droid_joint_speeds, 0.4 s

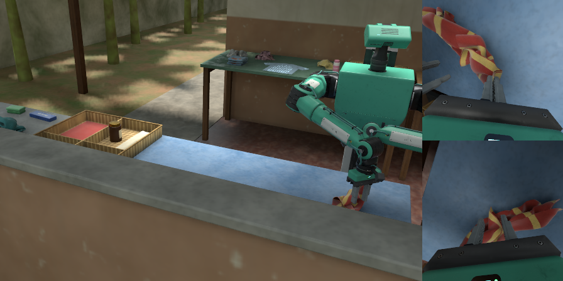R joints 97 5 -107 66 103 -78 -166, 683 30 94, 0 0 -100, 69 -72 0, 36. L joints 78 24 -86 115 58 -94 173, 534 25 88, 37 0 -93, -92 11 -37, 3. Torso joints 556. Base. Camera 2089 16 903, -84 -35 -41, -40 92 2

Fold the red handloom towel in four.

[-0.20, 0.18, 0.20, -0.05, 0.24, 0.07, -0.01, 0.69, 0.00, 0.00, 0.00, 0.00, 0.00, 0.00, 0.00, 0.97, 0.000, 0.000, 0.000, 0.000]
